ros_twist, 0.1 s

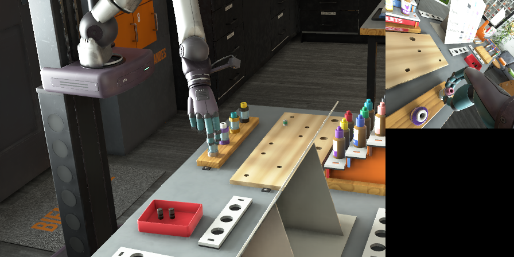R 513 -159 66, 1 2 -100, 57 -82 -1, 21, tips 15 28 124, 24 63 125, 7 65 125, -10 43 56, -22 41 51. Base. Camera 1266 -1505 733, -48 79 -38, 87 49 -8

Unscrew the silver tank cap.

twist: {linear: {x: -0.010, y: 0.004, z: 0.001}, angular: {x: -0.02, y: 0.02, z: -0.41}}
gripper: {position: 0.006}
thumb: {thumb_x: -0.007, thumb_y: -0.070, thumb_z: 0.030}
index: {index_x: 0.004, index_y: 0.033, index_z: 0.010}
middle: {middle_x: 0.002, middle_y: 0.030, middle_z: 0.008}
ring: {ring_x: 0.000, ring_y: 0.000, ring_z: 0.000}
little: {little_x: 0.000, little_y: 0.000, little_z: 0.000}
cmd_vel: {linear: {x: 0.000, y: 0.000}, angular: {z: 0.00}}
